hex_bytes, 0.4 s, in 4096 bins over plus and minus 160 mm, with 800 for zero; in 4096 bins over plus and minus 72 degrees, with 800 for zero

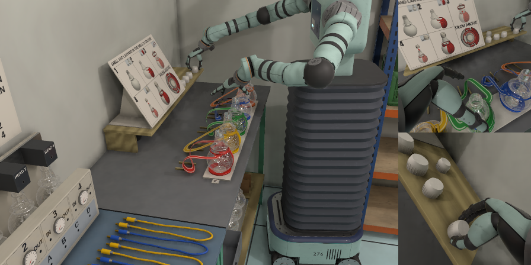R -55 673 2021, 0 100 0, -100 0 2, 32, tips 13 15 104, 20 59 106, 5 61 106. L 115 604 1469, 24 83 50, 95 -11 -28, 81, tips 13 12 103, 18 -91 103, 4 -129 85. Base. Camera 1596, -2 47 88, 100 5 0

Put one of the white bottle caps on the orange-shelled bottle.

800800800800800800D1880B8A17E87F67F77F77F77A07E7800800800800800800000800800800800800800800800800800800800
